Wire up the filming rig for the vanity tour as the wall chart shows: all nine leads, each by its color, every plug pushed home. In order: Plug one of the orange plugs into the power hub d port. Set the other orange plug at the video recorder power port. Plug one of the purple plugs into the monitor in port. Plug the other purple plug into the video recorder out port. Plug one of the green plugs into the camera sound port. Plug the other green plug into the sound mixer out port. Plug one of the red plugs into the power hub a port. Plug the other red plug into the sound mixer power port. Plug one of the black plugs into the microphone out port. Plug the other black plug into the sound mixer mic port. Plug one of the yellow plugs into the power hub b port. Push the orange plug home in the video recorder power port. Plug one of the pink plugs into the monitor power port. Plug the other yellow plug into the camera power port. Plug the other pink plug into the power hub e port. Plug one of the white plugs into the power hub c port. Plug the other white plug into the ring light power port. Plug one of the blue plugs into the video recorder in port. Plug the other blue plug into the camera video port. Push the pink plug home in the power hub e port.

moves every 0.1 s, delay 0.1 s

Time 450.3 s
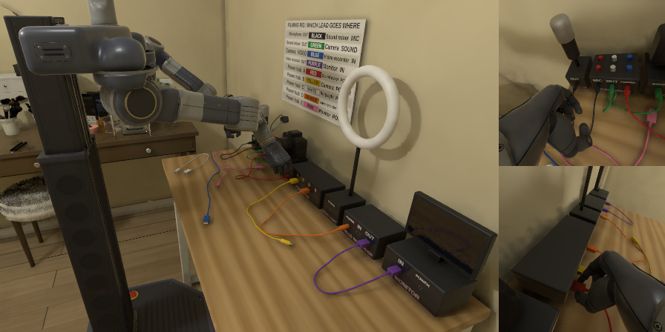C525 R536630513534593516537502407004t511533623i515561625m507545563r490543556l478542551e494558461 L484617575518595474446488417009t517471607i518436608m506456574r490460566l479461559e397526591

R506500503500503499500
R507500503500502499500
hold
Rt507528489
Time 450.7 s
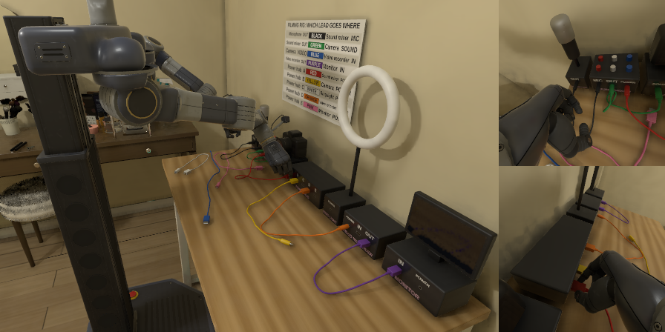C525 R536630514535593514532502405004t511534623i515561625m507545563r490543556l478542551e492558463 L484617575519595474446488417009t517471607i518436608m506456574r490460566l479461559e397526591

hold
hold
R504500500501498499500
R501500499501497499500
R499501498501496499500
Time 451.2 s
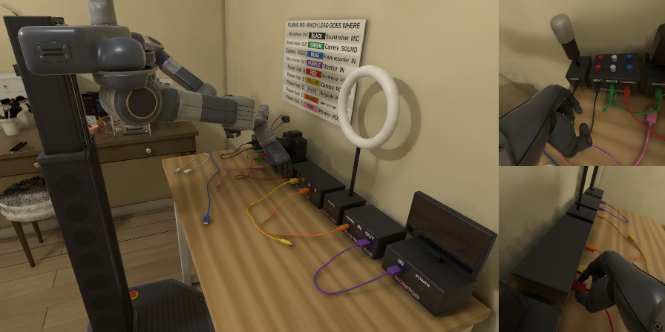C525 R536630513535593514534502406004t511534623i515561625m507545563r490543556l478542551e493558462 L484617575518595474446488417009t517471607i518436608m506456574r490460566l479461559e397526591

R497501497
R496500497
R495500497500499500500
Rt504529487
